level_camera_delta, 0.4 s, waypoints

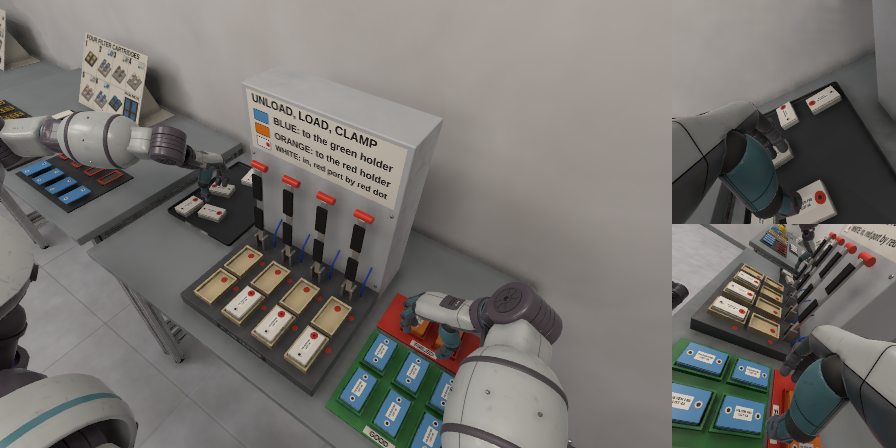R 234 699 362, 0 100 0, -66 0 75, 63, tips 21 16 153, 30 99 155, 5 100 155. L -352 739 882, 0 100 -1, -30 -1 -95, 62, tips 22 -17 153, 29 -99 155, 5 -99 154. Base. Camera 795, 4 70 71, 100 -6 0

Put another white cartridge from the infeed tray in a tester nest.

R500500500500500500501t500499500i500500500m500500500 L488532591501495499499t500500500i500500500m500501500 B500500500
